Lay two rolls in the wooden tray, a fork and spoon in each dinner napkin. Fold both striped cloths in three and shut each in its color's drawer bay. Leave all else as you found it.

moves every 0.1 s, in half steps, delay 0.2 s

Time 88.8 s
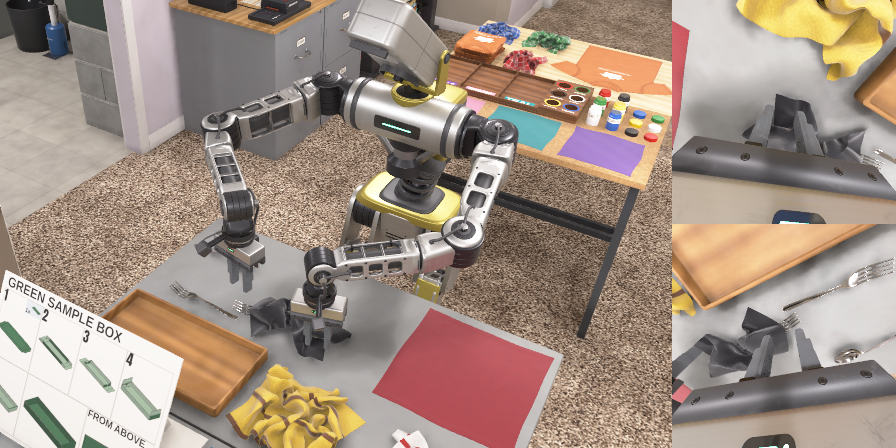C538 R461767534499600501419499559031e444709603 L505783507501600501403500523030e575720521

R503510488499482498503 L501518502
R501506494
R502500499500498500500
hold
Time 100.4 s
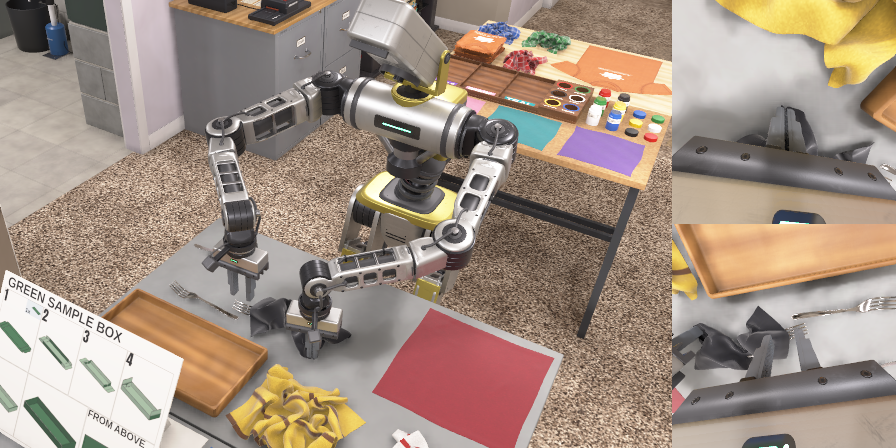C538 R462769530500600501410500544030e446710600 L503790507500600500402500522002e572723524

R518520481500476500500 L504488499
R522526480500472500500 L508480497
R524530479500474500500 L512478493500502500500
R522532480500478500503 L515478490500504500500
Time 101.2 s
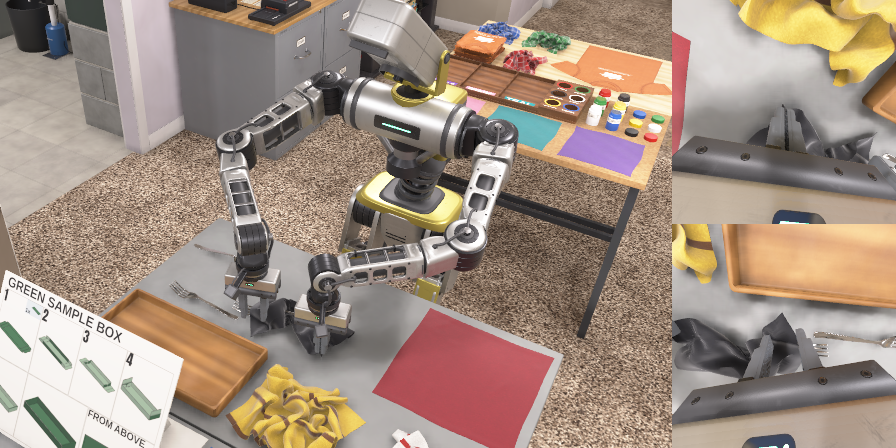C538 R470781523500600501401500515027e455715592 L509783504500600500405500530002e579720520

R503520495 L533492490500520500500
R503514498 L523496494500514500500
R503508500 L513500497
R502502499500498500503
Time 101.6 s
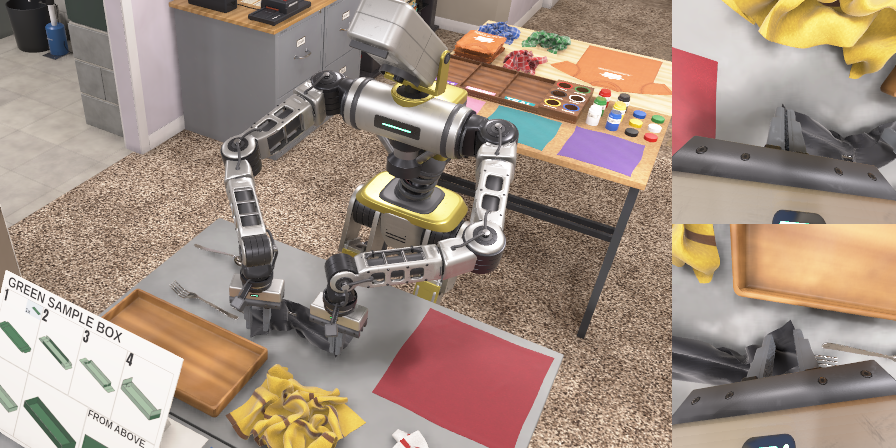C538 R471785521500600500401500513027e457717590 L516781502500600500410500544002e586719517

R500500500500498500503 L500500500502500499500
R500500500500500500496
hold
hold
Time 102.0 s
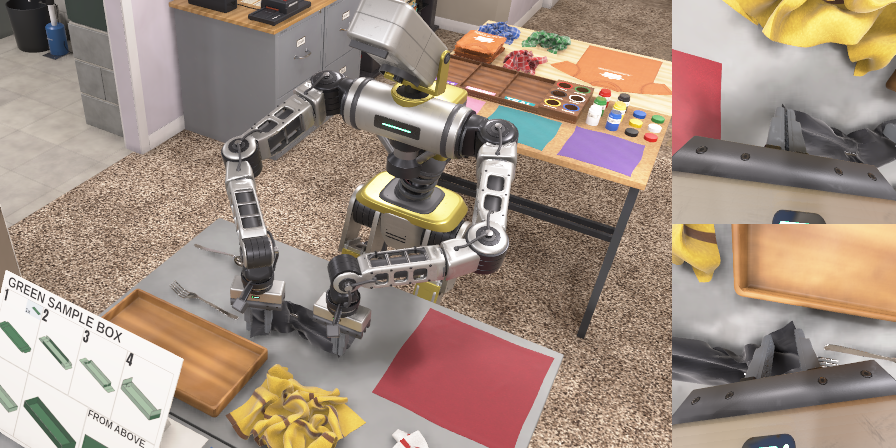C538 R472786521500600500401500512026e457717590 L516781502500600501410500544002e586719517

hold
R500502500
R502504499
R502508499
R500510500
R500512500
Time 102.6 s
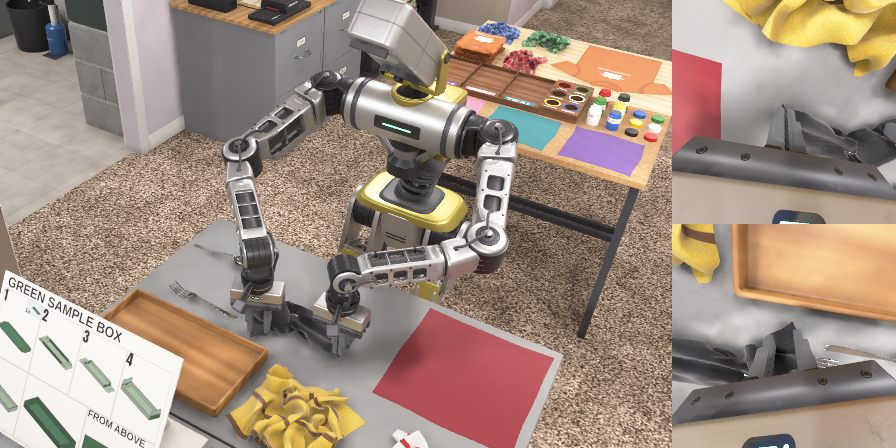C538 R472787521500600500401500512026e457718590 L516781502500600501410500544002e586719517

R500512500
R500510500
R501506502
hold
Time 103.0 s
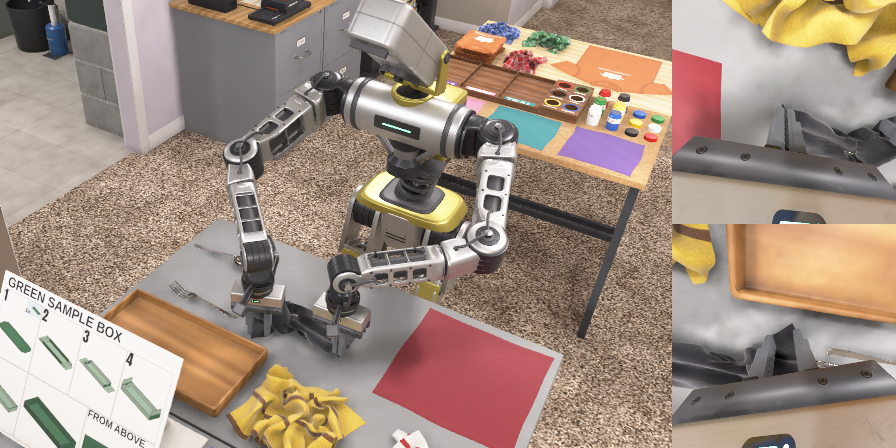C538 R472789521500600500401500512026e458719590 L516781502500600501410500544002e586719517

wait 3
R500502500
R500504500
R500508500
R500508500
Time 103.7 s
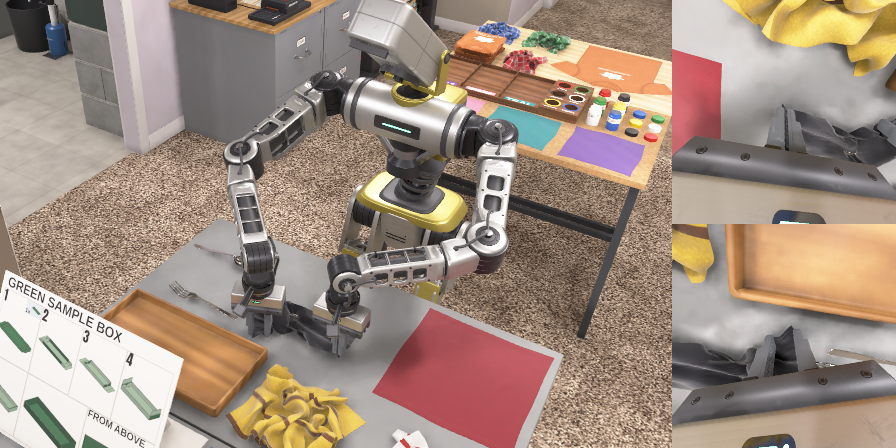C538 R472790521500600500401500512026e458719590 L516781502500600501410500544002e586719517

hold
R500508500500500500494
hold
R500508500500500500496
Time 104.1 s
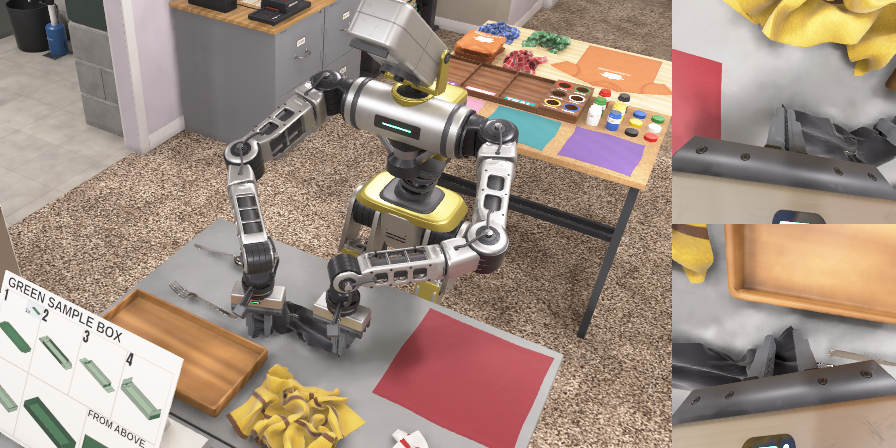C538 R472790521500600500401500512024e458719590 L517781502500600501410500544002e586719517

R503508500
R503508500501500502496
R503508500
R503508500500500500497
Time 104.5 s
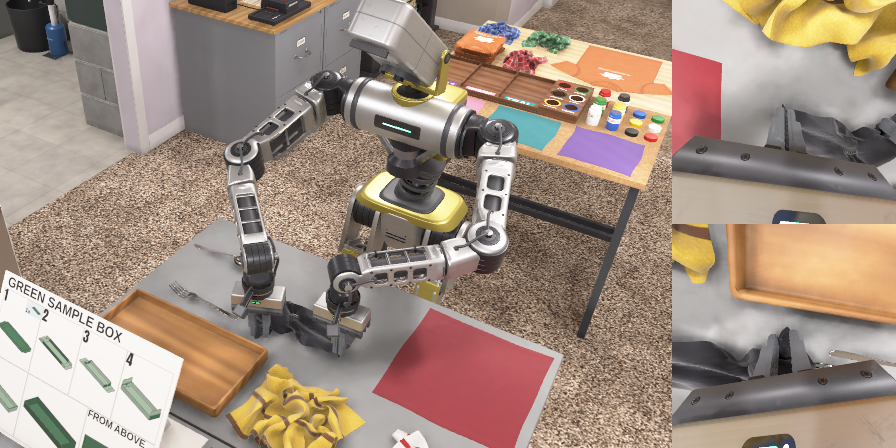C538 R473790521500600500401500512013e458719590 L517781502500600501410500544002e586719517

R506506501500500500496
R504508502500500500497
R503508500
R503508500500500500495
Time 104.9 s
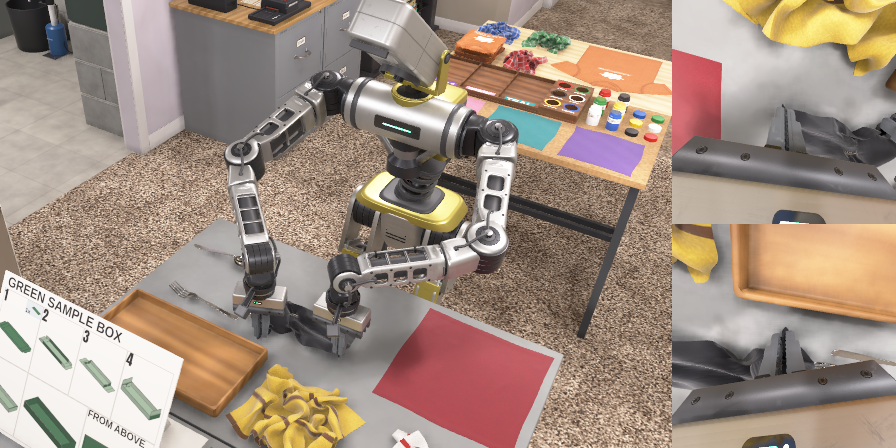C538 R473790521500600500401500512003e459720590 L517781502500600501410500544002e586719517

R506506501
R506508501
hold
hold
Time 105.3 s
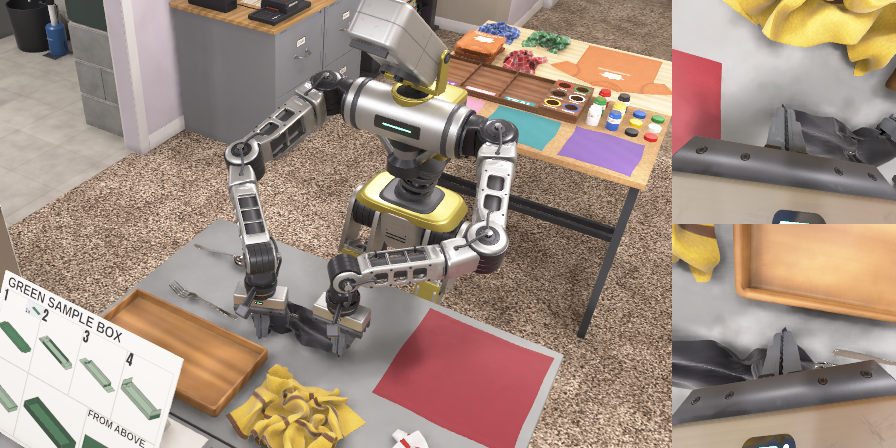C538 R474790521500600500401500512002e459720590 L516781502500600501410500544002e586719517

R503506500
hold
R503508500
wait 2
R500498503500504500500 L502498499500502500500
R498488504500508500500 L502492499500506500500
R495472507500510500500 L503484498500508500500
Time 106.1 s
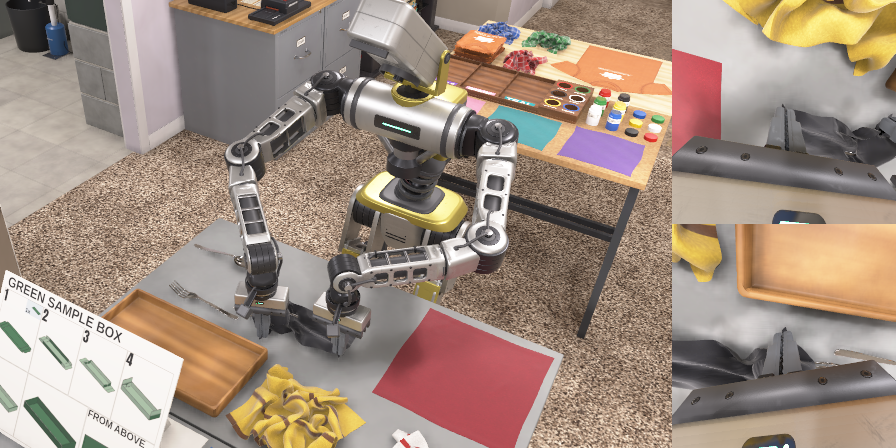C538 R474790521500600500401500512002e458719590 L517781502500600501410500544002e587719517

R493460508500514500500 L504480499500510500500
R492456509500516500500 L508478501500508500500
R494458512502516499500 L510476503500506500500
R495462517502518499500 L511476504
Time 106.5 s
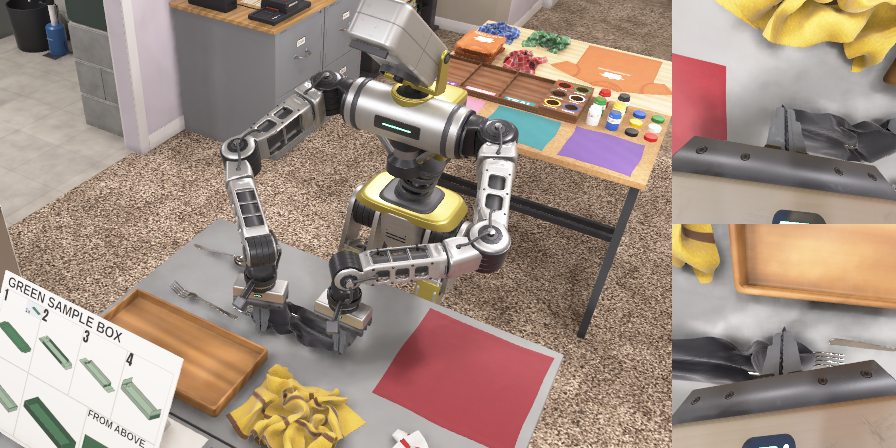C538 R473783522500600500402500521002e455716592 L517778502500600501413500550002e588717517

R498464520501518502500 L514476504e518482494
R500464523500518500500 L517474509
R503466526500516500500 L520474509
R505468529500516500500 L521476514
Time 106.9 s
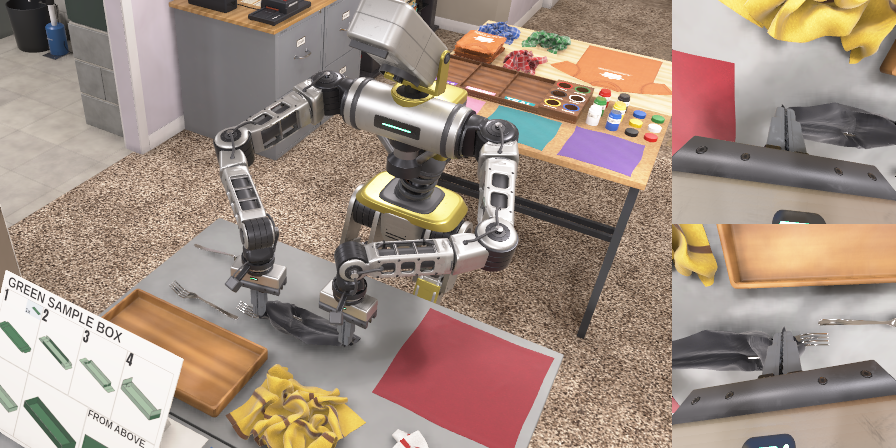C538 R472775526500600500406500534002e451712595 L520772503500600500414500551002e592714515

R506470531500516500500 L521478514
R508472532502514499500 L524480517
R509476534502512499500 L525482519
R511482537500510500500 L525484521
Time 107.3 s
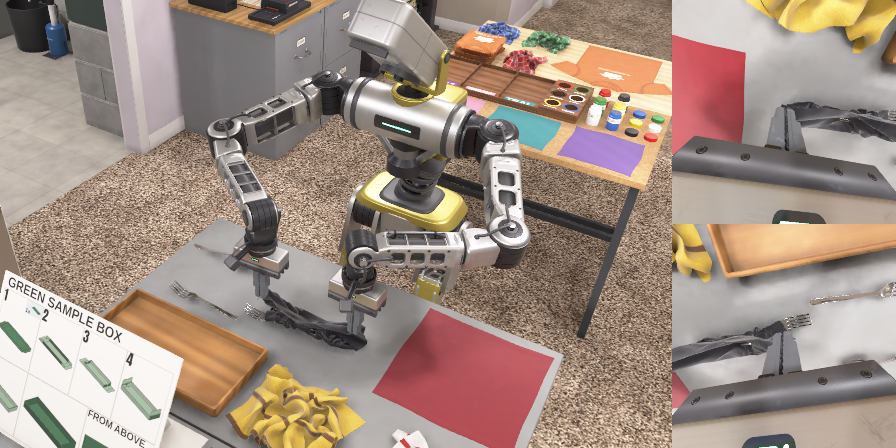C538 R473767533500600500411500545002e446710600 L525767506500600500414500551002e597713514

R513488538500508500500 L527488525
R515494539 L528496526
R517498538 L527500527
R517502540 L527502527
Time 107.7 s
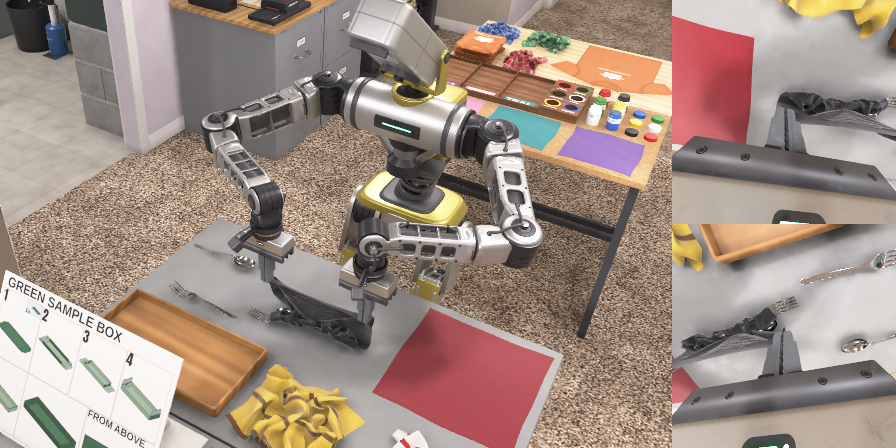C538 R476764541500600499414501551002e442709606 L530764511500600500414500552002e603712514

R515502542 L528502526
R517502540 L528502526
R517502540 L531502526
R515502542 L531502526
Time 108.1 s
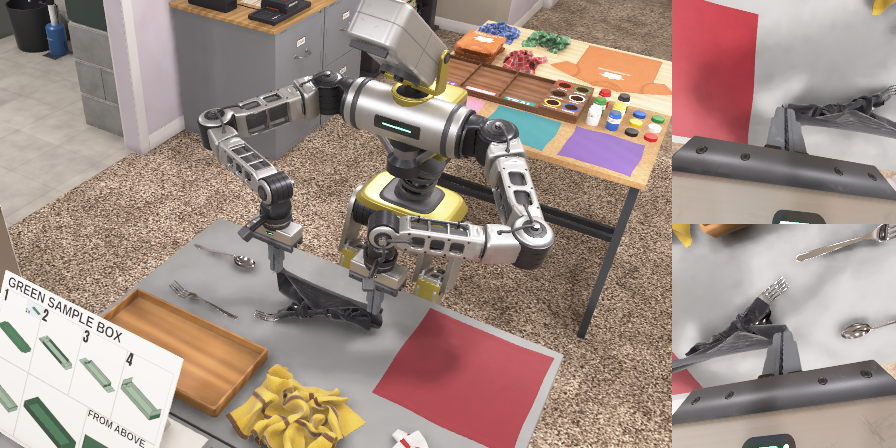C538 R481763549501600499414502551002e440709610 L535764518499600501414499552002e608713515

R514502540 L527502525
R509502534 L523502520
R504504525 L520502512e513492500
R497504515 L515502503
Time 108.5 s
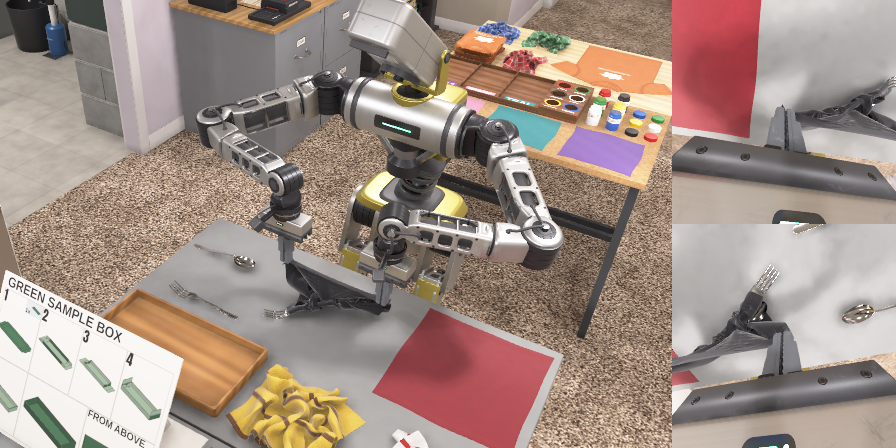C538 R486763557501600499414502551002e439710613 L540764524499600501414498552002e613714515

R493502508
hold
hold
hold
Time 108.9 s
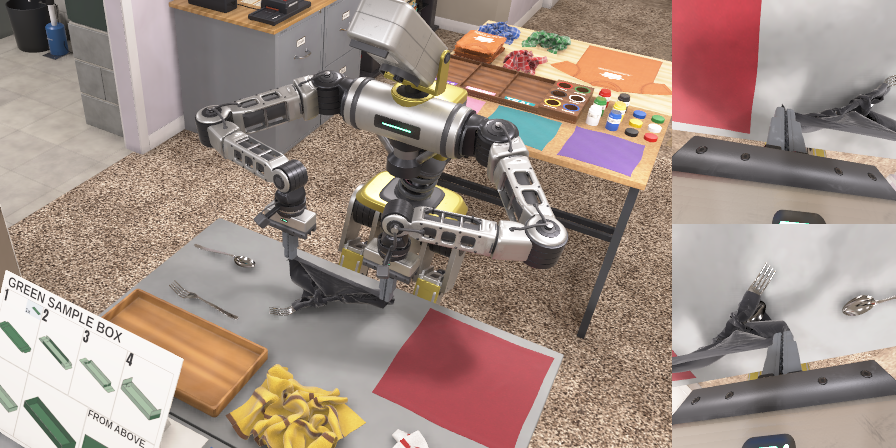C538 R487763559502600499414502551002e439710613 L541764526498600501414498552002e614713515

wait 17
R494504502 L505502496
R499504498 L499502498
R502502496 L497502500
R503500495502500503500 L496502501
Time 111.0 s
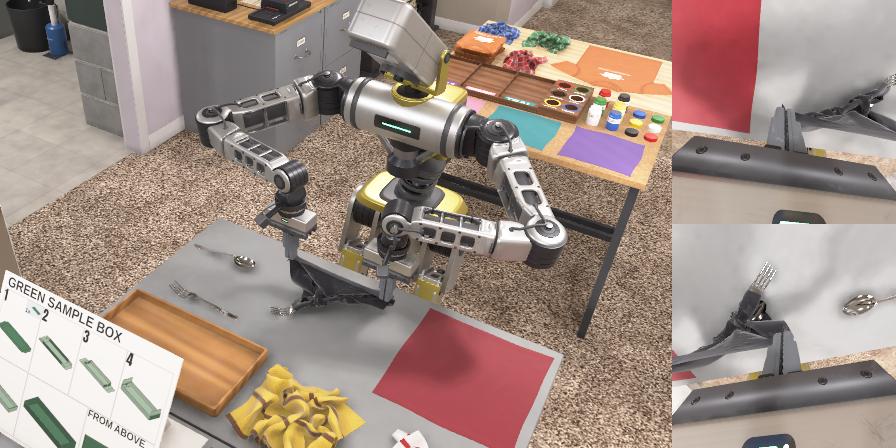C538 R488764559501600499414501551002e439710613 L541764527499600501414499552002e613713515

L496500501
R500502500 L497500500
hold
hold
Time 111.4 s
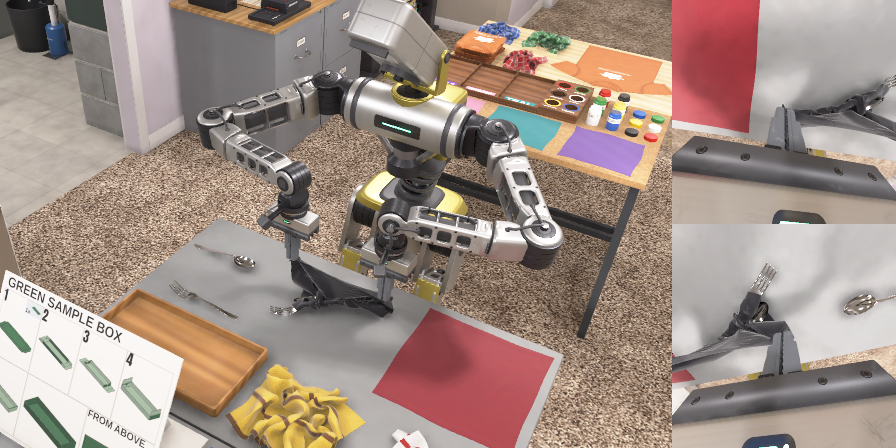C538 R488764558500600500414500552002e440710611 L540764527500600501414500551002e611713515

hold
hold
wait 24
R503496500 L502496499
R503490500 L503492500
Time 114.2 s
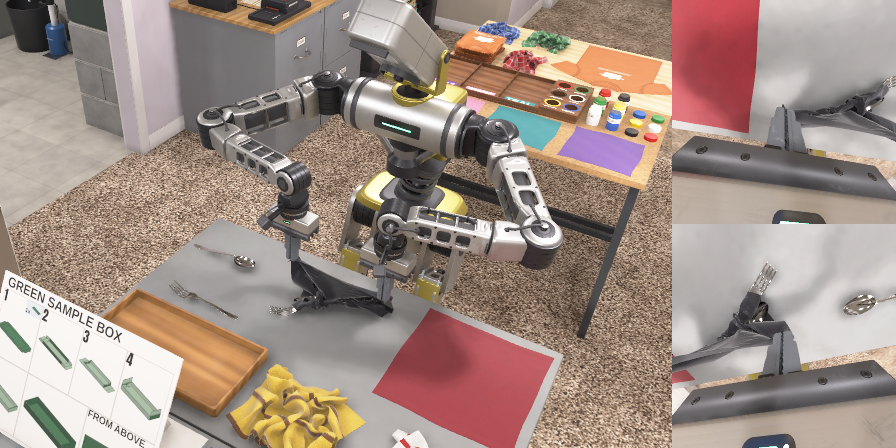C538 R488764558500600500414500551002e440710611 L540764527500600501414500551002e611713515

R504486499 L506486501
R507484499 L507484499
R508482501 L508482501
R508480501 L508482501
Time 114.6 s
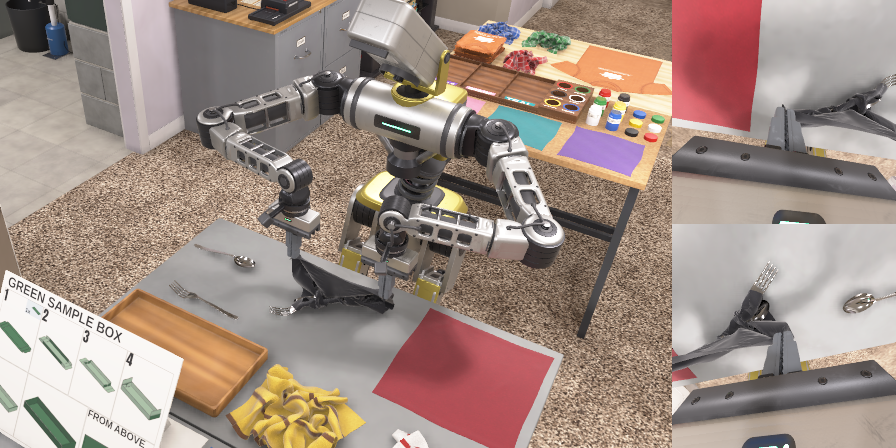C538 R490761558500600500414500551002e440709610 L541761527500600500414500551002e612712515

R507482499 L507480499
R507482499 L507480499
R507482499 L508482501
R508480501 L508482501
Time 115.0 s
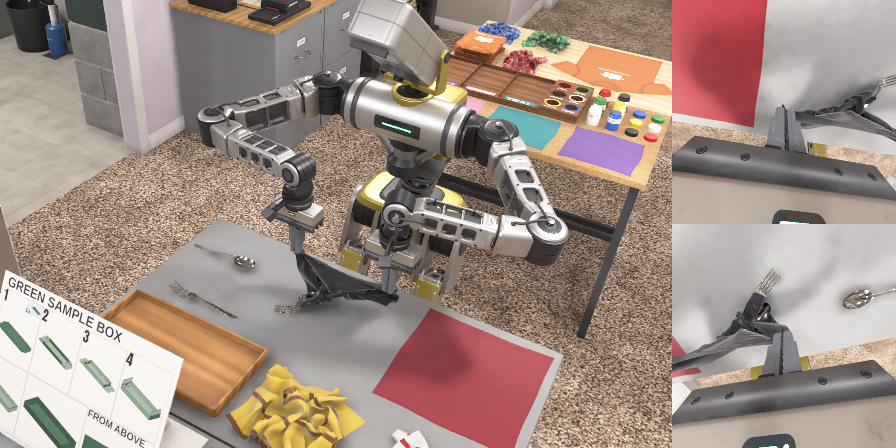C538 R491757558500600500414500551002e440707609 L543757527500600501414500551002e614710515

R508480501 L507482499
R508482501 L507482499
R507482499 L507482499
R507482499 L507480499
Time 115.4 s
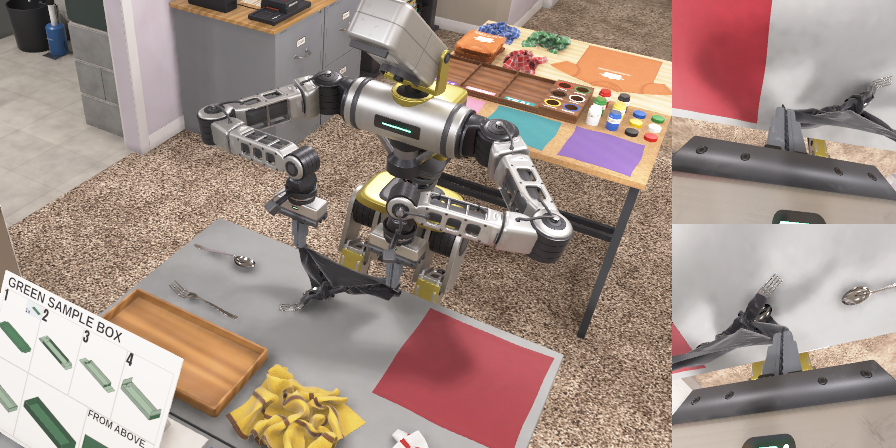C538 R493753558500600500414500552002e441705607 L545753527500600501414500551002e615708515

R507482499 L507480499
R508482501 L507482499
R507486499 L507486502
R504490499 L504490502
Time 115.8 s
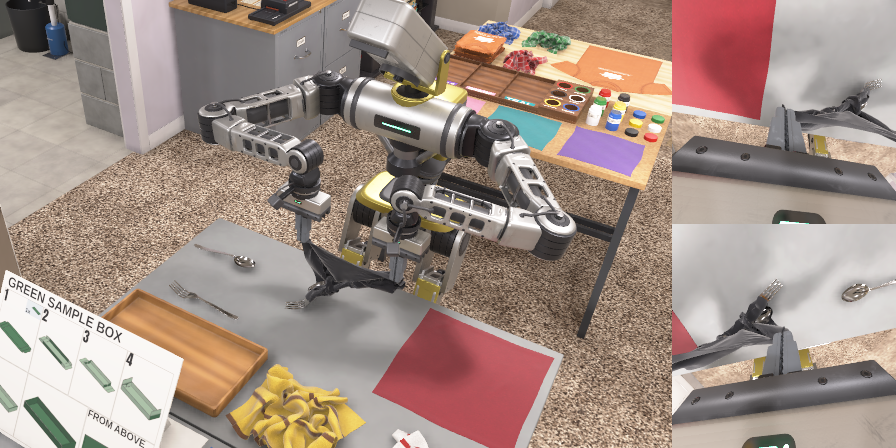C538 R495749558500600500414500551002e442703606 L546749527500600500414500551002e616706515

L503496500
R500498500
L500500500
hold
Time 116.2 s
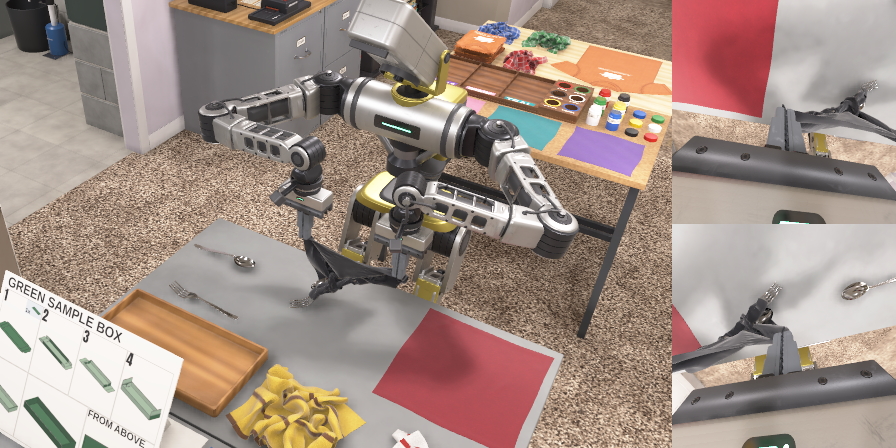C538 R495748558500600500414500551002e442703605 L547748527500600501414500551002e617706515

hold
hold
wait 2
R502508503 L502508503
R507516505 L504518505
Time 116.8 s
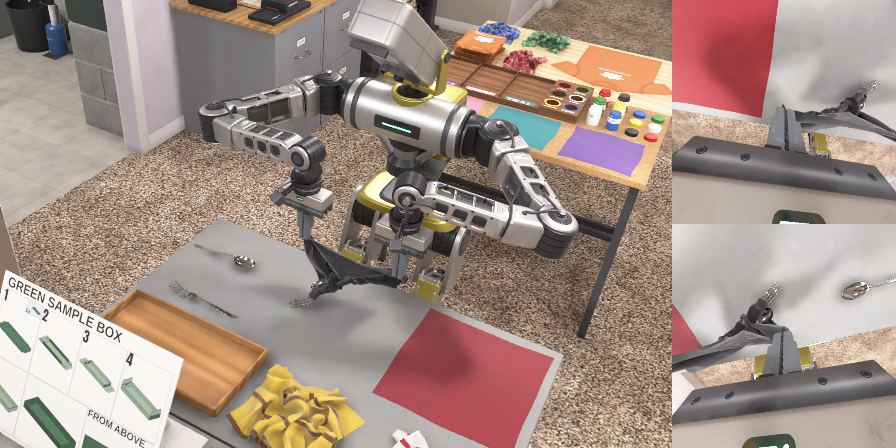C538 R495748558500600500414500551002e442703605 L547748527500600501414500551002e616706515

R509526508 L506528508
R510534510 L509532511
R510538513 L510536513
R513536513 L510536513
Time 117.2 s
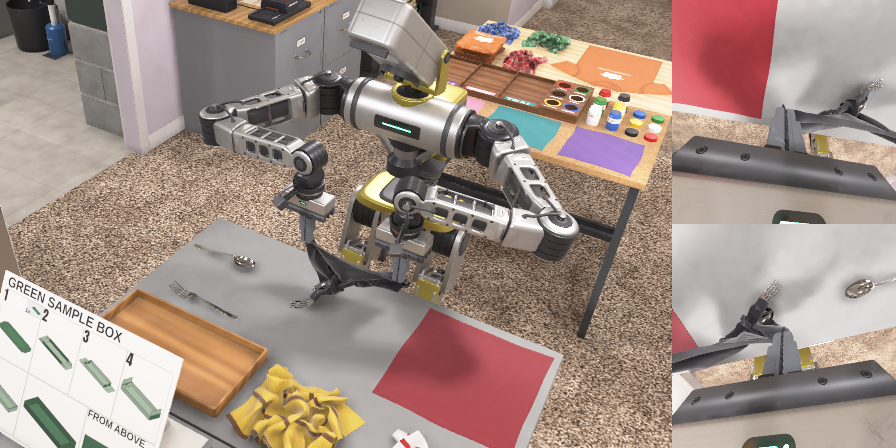C538 R497753560500600500414500551002e442706605 L548753529500600501414500552002e618708515

R513536513 L511536514
R513536513 L511536514
R513536513 L511536514
R512536516 L511536514
